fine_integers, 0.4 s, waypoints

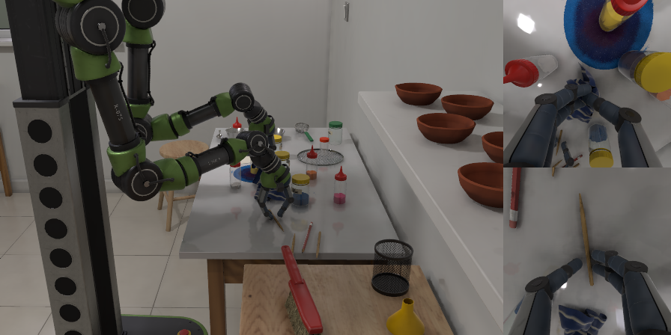R 470 61 20, 0 -1 -100, -95 -30 0, 13, tips 0 -16 146, 12 15 147, -12 15 147. L 419 303 95, 0 0 -100, 88 48 0, 0, tips 0 2 141, 12 -3 143, -12 -7 145. Base. Camera 507 -1347 728, -7 93 -37, 100 7 -1
47002,6056,2016,25251,-18594,28,1340,0,-1561,14559,1151,1506,14683,-1151,1473,14673,41881,30267,9536,-16013,-27018,-63,0,0,175,14089,1152,-262,14319,-1152,-707,14541,0,0,0

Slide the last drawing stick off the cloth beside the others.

47081,6064,1274,25256,-18596,26,1312,0,-1570,14565,1151,1526,14692,-1152,1428,14669,41881,30270,9532,-16013,-27017,-62,0,0,-997,13462,1151,663,13874,-1151,774,13804,4,-14,1
